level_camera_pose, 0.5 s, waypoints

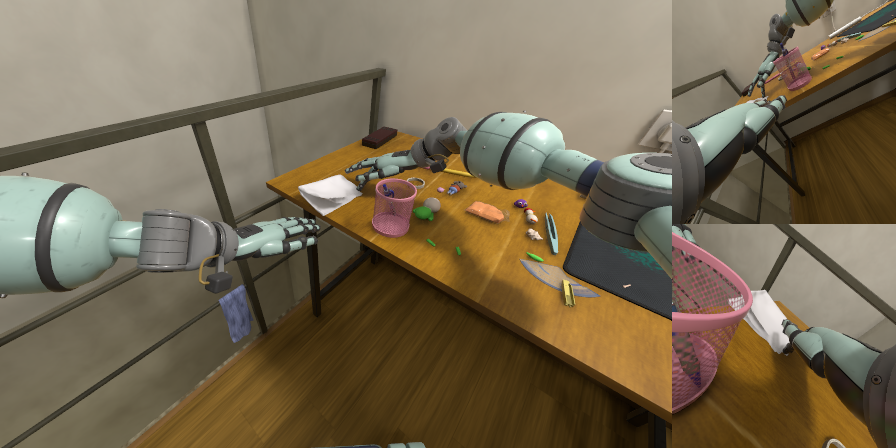R 117 379 601, -16 98 9, -88 -18 44, 9, tips 55 104 74, 24 103 125, 4 153 102, -18 145 97. L -97 383 343, 21 97 14, -57 24 -79, 30, tips 56 -103 74, 27 -143 97, 5 -153 102, -18 -145 97. Camera 1120, 0 63 78, 100 0 0
R529595400484598509412482544009t500500500i500500500m500500500r500500500 L476596336521597514443524421030t500500500i500500500m500500500r500500500

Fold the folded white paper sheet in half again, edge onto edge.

R529596400485599508412483544010t501500500i493502499 L476596336521597514443524421096t466613549i494536526m499545524r505532522
